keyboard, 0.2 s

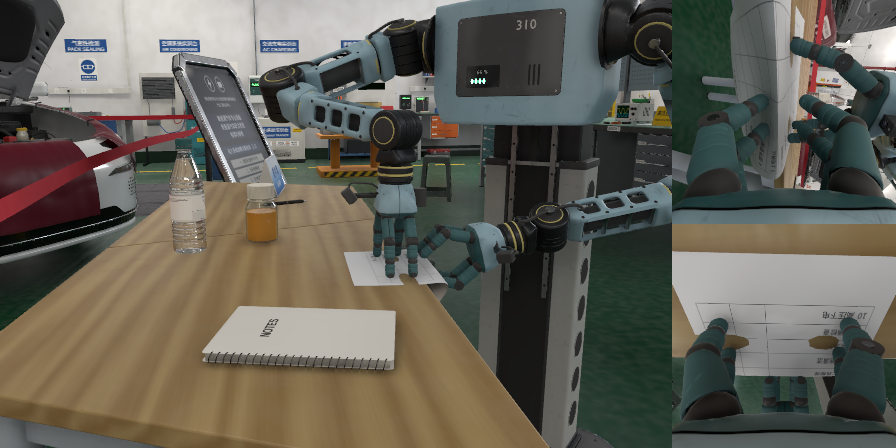R 98 263 956, 0 100 0, -9 0 100, 112, tips 19 -66 131, 19 66 131, -19 66 131, -19 -66 131. L 158 272 963, -96 26 -8, -26 -97 -2, 31, tips 19 23 131, 19 -23 131, -19 -24 131, -19 23 131. Camera 276, 0 20 98, 100 1 0

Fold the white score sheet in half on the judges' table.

R> d1 thumb 0 1 1 middle 0 -1 1
